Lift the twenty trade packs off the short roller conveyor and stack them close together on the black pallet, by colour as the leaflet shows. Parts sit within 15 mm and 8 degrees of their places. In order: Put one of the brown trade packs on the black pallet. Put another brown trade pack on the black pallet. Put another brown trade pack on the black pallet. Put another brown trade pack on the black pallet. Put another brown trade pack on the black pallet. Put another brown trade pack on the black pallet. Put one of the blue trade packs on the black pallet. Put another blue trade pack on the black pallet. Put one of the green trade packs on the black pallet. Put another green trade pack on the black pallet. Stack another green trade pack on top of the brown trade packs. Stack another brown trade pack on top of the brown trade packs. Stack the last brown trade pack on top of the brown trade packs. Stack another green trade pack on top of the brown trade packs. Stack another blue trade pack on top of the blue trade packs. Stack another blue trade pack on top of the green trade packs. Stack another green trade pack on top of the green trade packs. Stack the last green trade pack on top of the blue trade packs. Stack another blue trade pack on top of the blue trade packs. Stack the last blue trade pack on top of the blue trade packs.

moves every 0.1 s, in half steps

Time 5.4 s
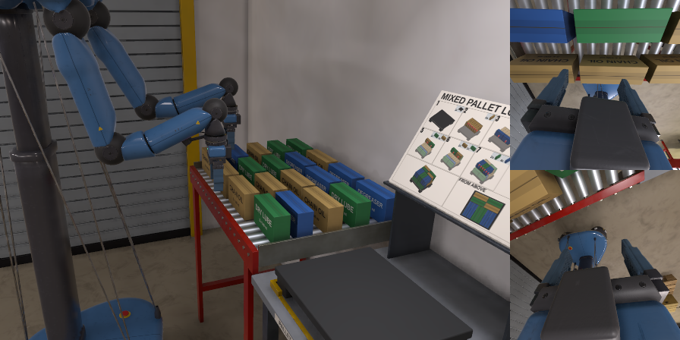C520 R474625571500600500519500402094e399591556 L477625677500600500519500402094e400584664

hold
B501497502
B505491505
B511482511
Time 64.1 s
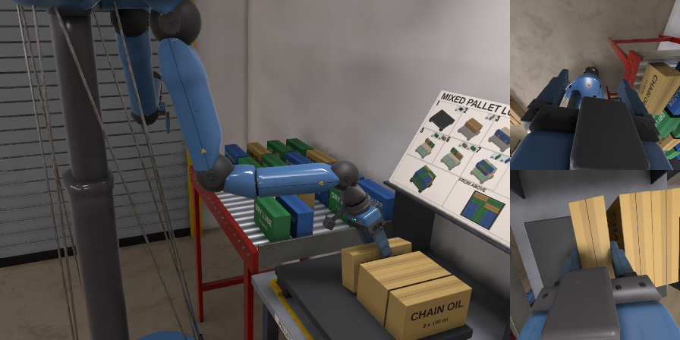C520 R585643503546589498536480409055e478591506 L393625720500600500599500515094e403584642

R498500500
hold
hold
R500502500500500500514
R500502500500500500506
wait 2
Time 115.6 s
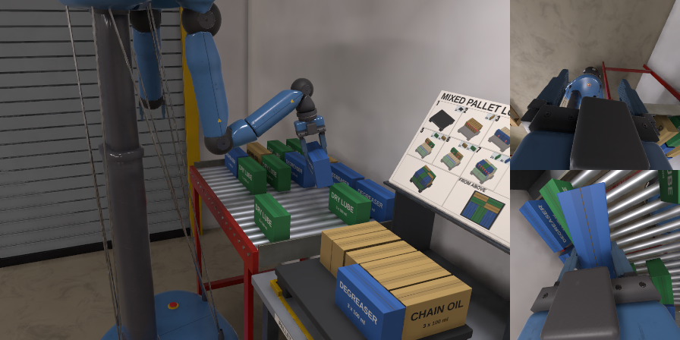C520 R555614607524597496403524492055e475593586 L375625786500600500597500526094e393584710

R489500400
R487502402
R487502402
R485504402498496500500
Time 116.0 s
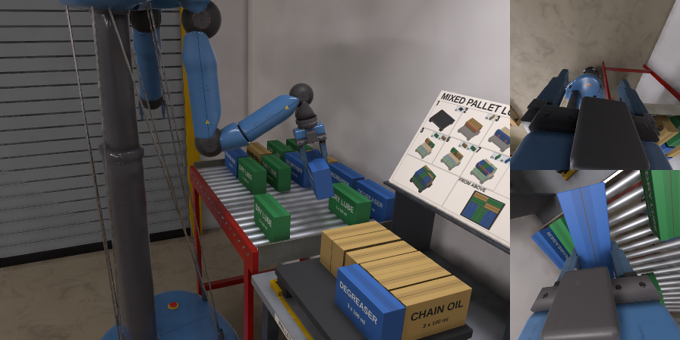C520 R553615585525597495403524493055e468593582 L375625786500600500597500526094e393584710

R483502401498494500500
R481502401498494500500
R483500401498492500500
R483502401498490500500
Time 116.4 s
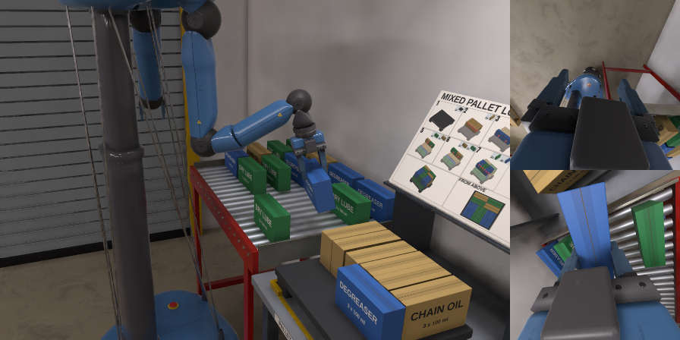C520 R549616563525597497404524487055e464593582 L375625786500600500597500526094e393584710

R481504401498490502500
R481504401498490502500
R481504399498488502500
R481502399496488502500
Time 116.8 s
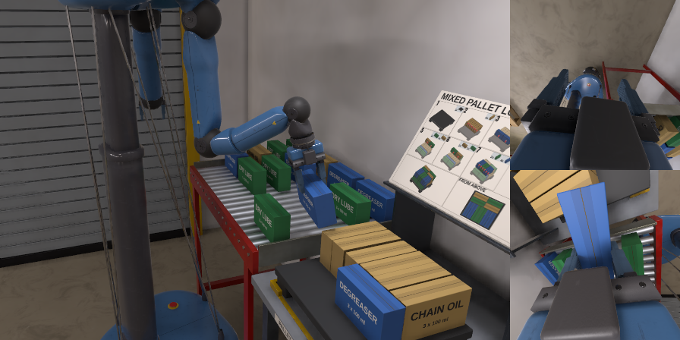C520 R545617541524597498405523479055e468593580 L375625786500600500597500526094e393584710

R481500401498488502500
R483500401498488500500
R483502403498488500500
R482506407498488502500
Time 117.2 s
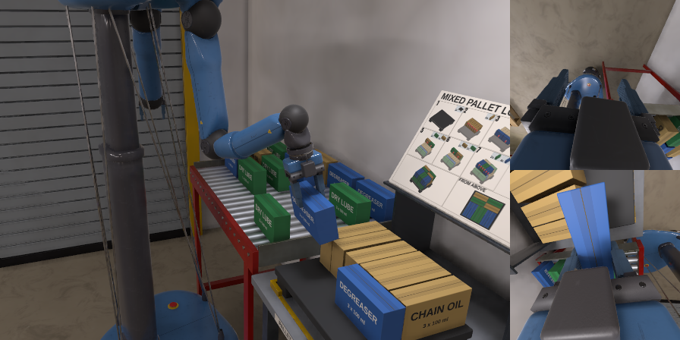C520 R541618520523597499407522470055e474593573 L375625785500600500597500526094e393584710

R485508416498490502500
R492516429498492502500
R496526443498494500500
R503536460498496500500
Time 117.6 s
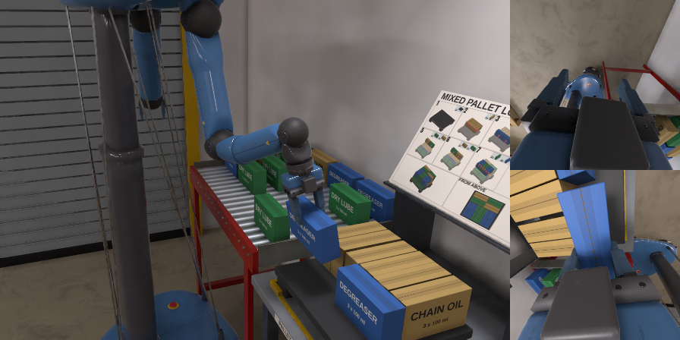C520 R540624505523597499409521465055e478591565 L375625785500600500597500526094e393584710

R507544475500496500500
R510548485500498500500
R513550493
R514546498
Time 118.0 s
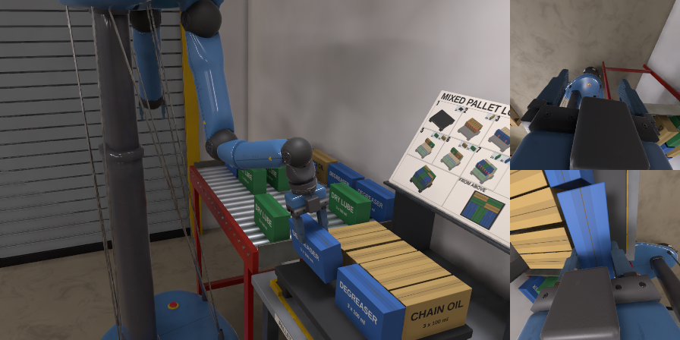C520 R542635502522597500409521464055e479590564 L375625785500600500597500526094e393584710

R515540496
R515534496
R515528496
R510520497
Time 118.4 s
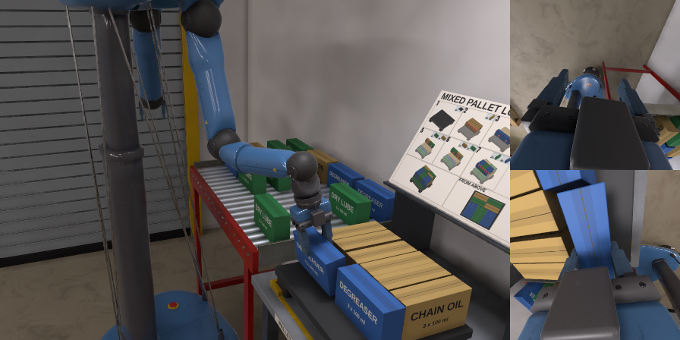C520 R545643501522597500409521464055e480590563 L375625785500600500597500526094e393584710

R506516497
R504514498
R502508500
hold
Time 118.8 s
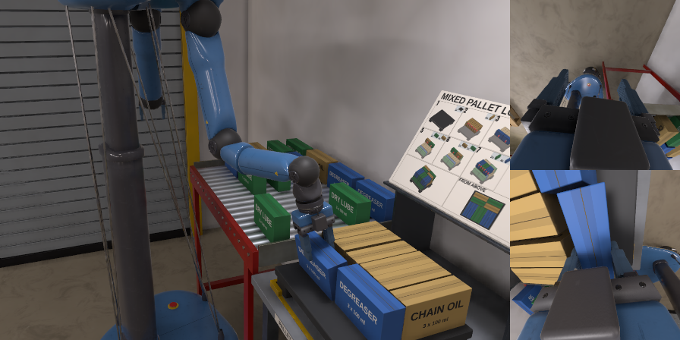C520 R546645501522597499409521464055e481590562 L375625786500600500597500526094e393584710

hold
hold
R500506502500500500514
R500506502500500500506
hold
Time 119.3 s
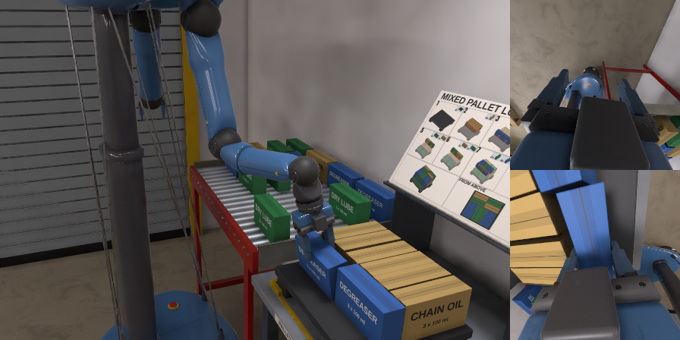C520 R546646501522598500409520464064e481589562 L375625786500600500597500526094e393584710

hold
R500498500
R498492500
R498486500
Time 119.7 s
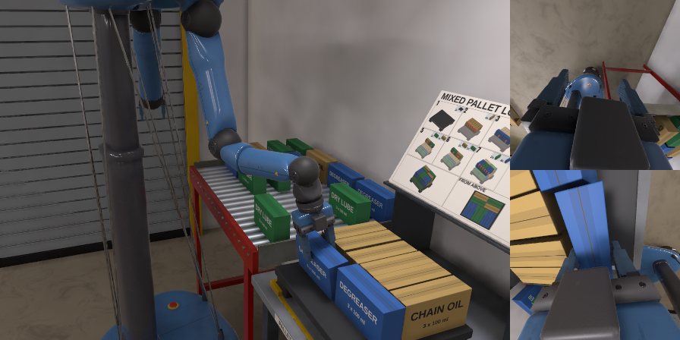C520 R546645501522597499409521464061e481590562 L375625786500600500597500526094e393584710

R498482500
R498480500
R500476500
R500472500
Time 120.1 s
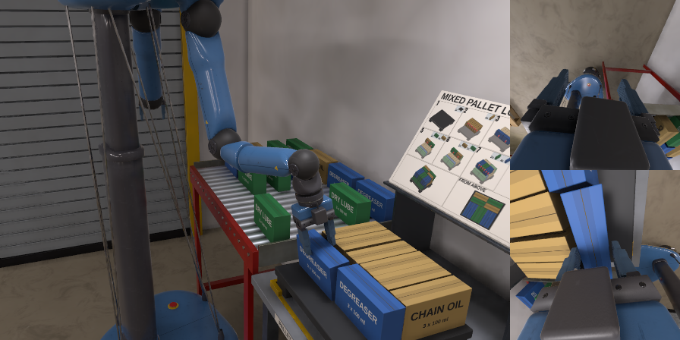C520 R546640501522597499409521464061e481590562 L375625786500600500597500526094e393584710

R500468500
R500468500
R500472500
R500480500
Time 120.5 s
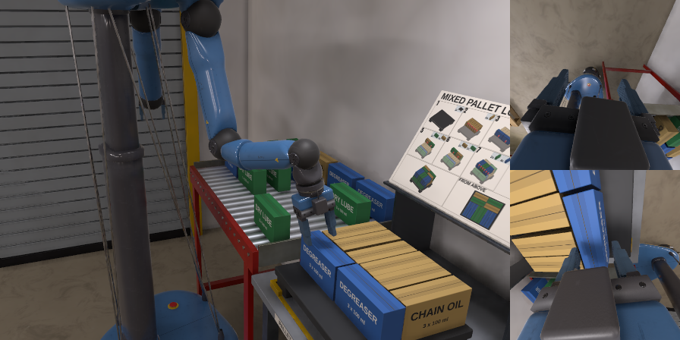C520 R546634501522597499409521464061e481589561 L375625786500600500597500526094e393584710

hold
hold
hold
hold
R505496511500500500515
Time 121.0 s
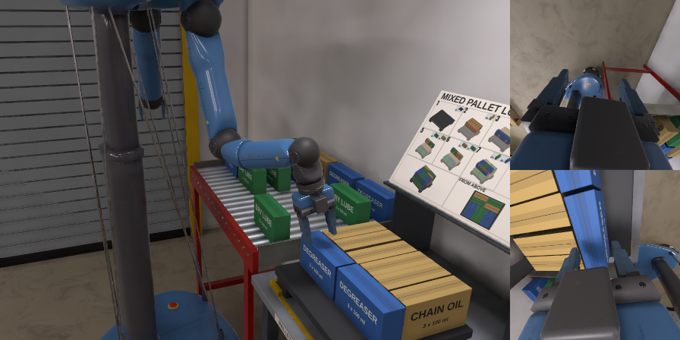C520 R546633501522597499409521464061e482589561 L375625786500600500597500526094e393584710

R511494523498502502500
R518494540
R522494555498504504500
R527494567495504506500
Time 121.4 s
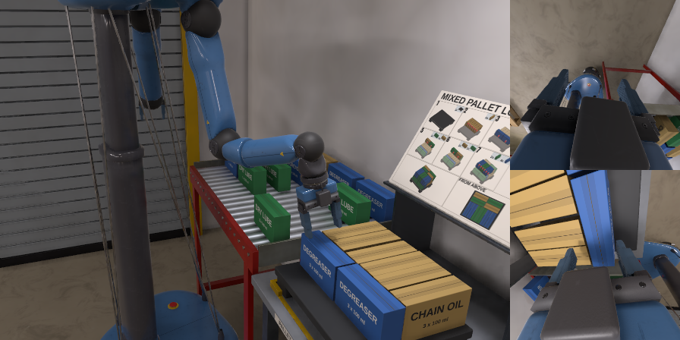C520 R550632509521598497408518465076e481590565 L375625785500600500597500526094e393584710

R531492578495504506500
R532492586496506504500
R534492588494506503500
R534494588493504505500
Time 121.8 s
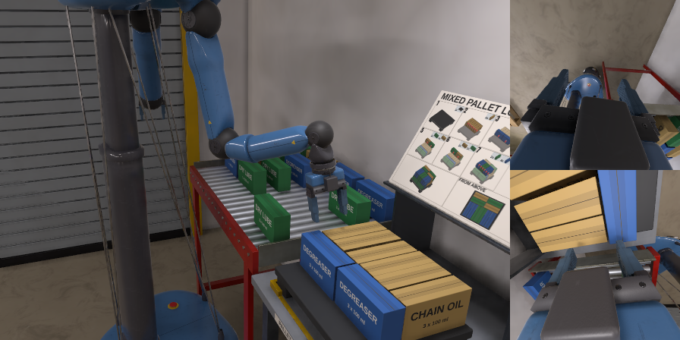C520 R557630528517598492406513468076e480592572 L375625786500600500597500526094e393584710

R536494589495504506500
R538496589495504506500
R538496589495504506500
R538496591494502503500
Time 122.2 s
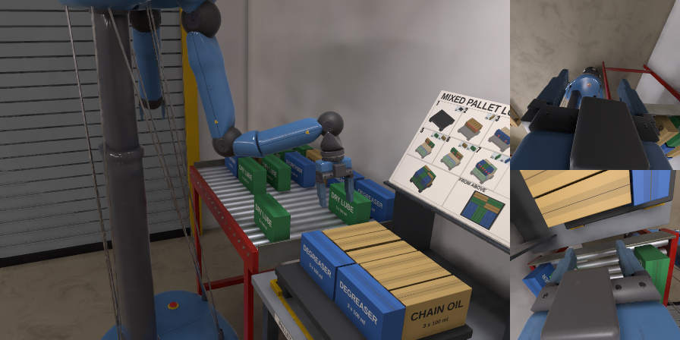C520 R565629548512598487405508471076e483591577 L375625786500600500597500526094e393584710

R538498591494502503500
R536500591494502503500
R536500589494502503500
R536506589492500503500
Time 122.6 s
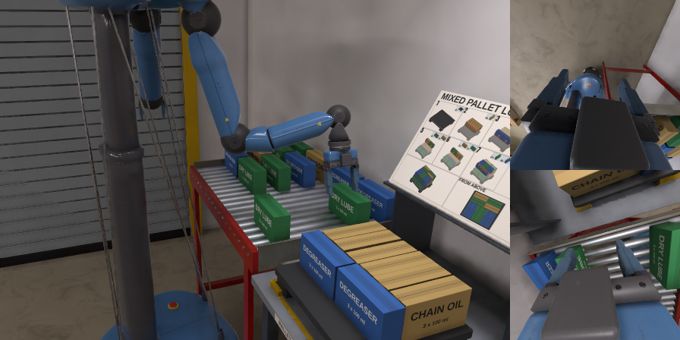C520 R572629568509598480404503472076e489590581 L375625786500600500597500526094e393584710

R536512587490498501500
R535518582490496499500
R533522578488494499500
R532522570488492499500
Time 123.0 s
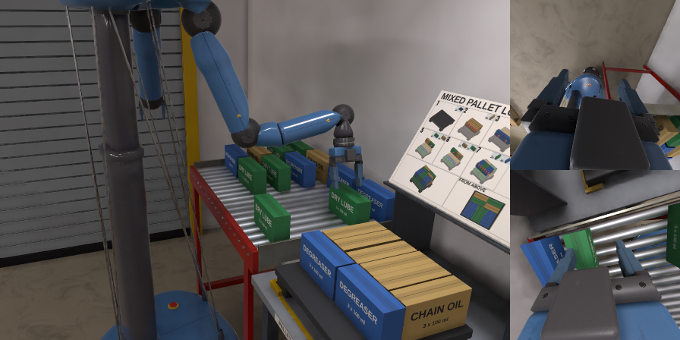C520 R580633587509595472405500470076e497587588 L375625786500600500597500526094e393584710

R527522560490492497500
R521518549492494497500
R516518538492496497500
R510524521
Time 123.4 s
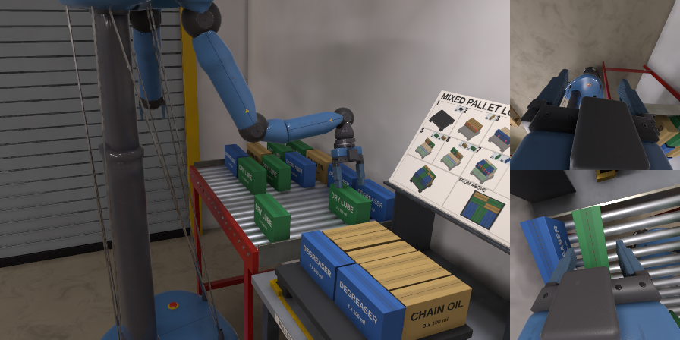C520 R585637598512593465406500466076e502584594 L375625786500600500597500526094e393584710

R503534506
R502534500
R500530500
R500524500
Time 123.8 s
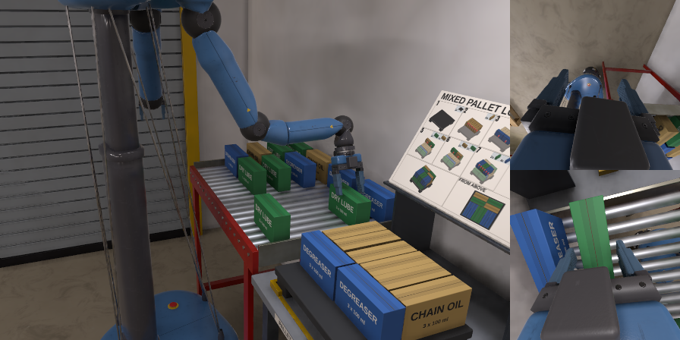C520 R586645599513593465406500465076e503584595 L375625786500600500597500526094e393584710

R500516502500498500500
hold
R500502500
R500500498500500500460
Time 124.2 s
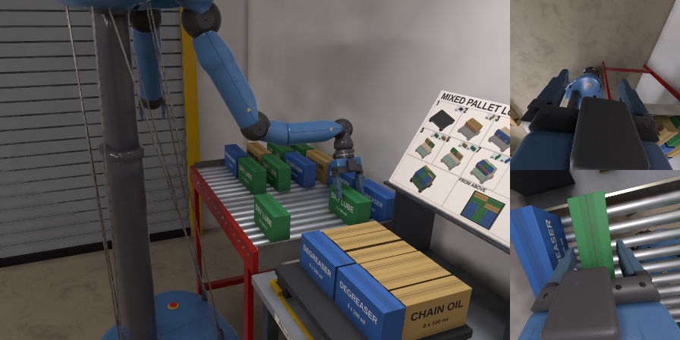C520 R586647600513593465406500465076e503584595 L375625786500600500597500526094e393584710

R500500498500500500460
R500500500500500500460
hold
R500498500500500500460
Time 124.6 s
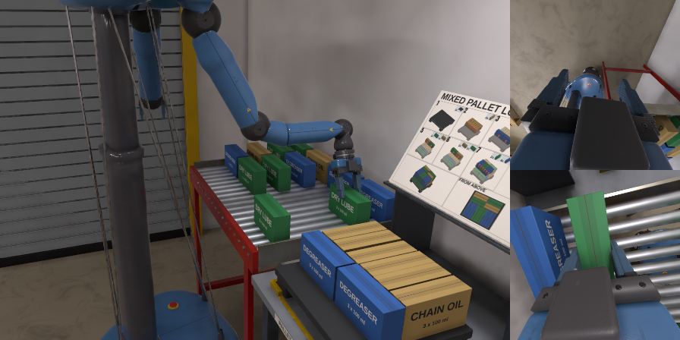C520 R586647600513593465406500465055e503584595 L375625786500600500597500526094e393584710

R500498500500500500490
R500498500500500500490
R500498500500500500490
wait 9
R500496500
hold
hold
R500488500
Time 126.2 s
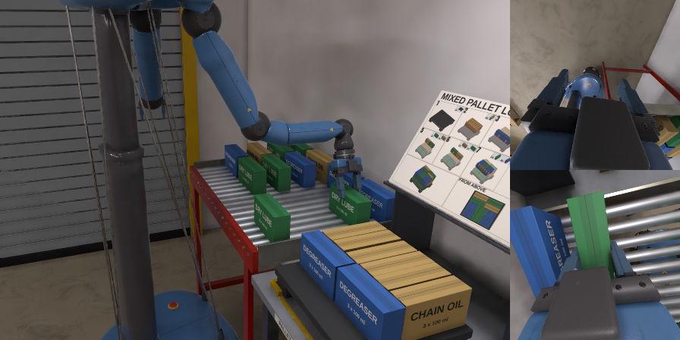C520 R586647600513593465406499465055e503584595 L375625786500600500597500526094e393584710

R498480500
R490470497
R484458496500500498500
R475450491500502498500
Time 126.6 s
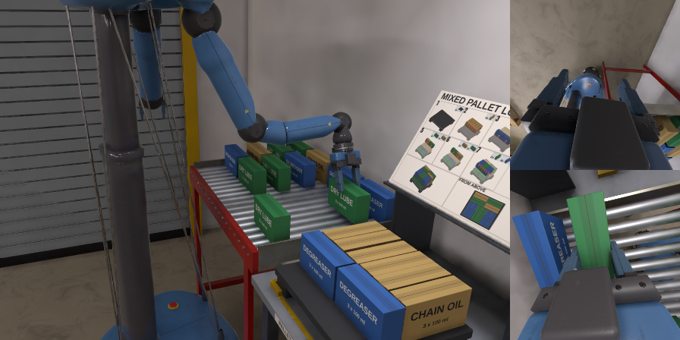C520 R584640599514593465406500465055e501585594 L375625786500600500597500526094e393584710

R464448484
R457444471
R453442456500500498500
R450444440
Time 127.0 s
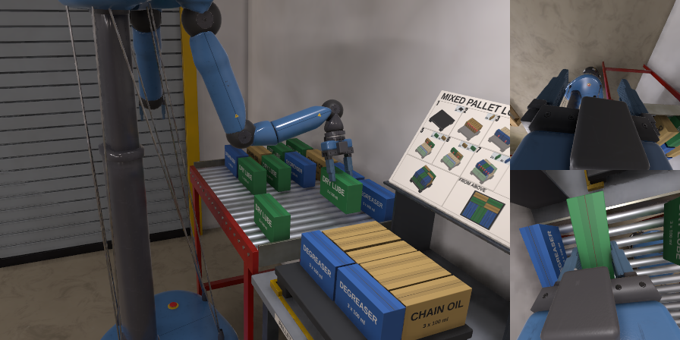C520 R574628591514593466406502465055e492589590 L375625786500600500597500526094e393584710

R452450428500502498500
R457458421500502498500
R459464415500502498500
R460470411500500498500
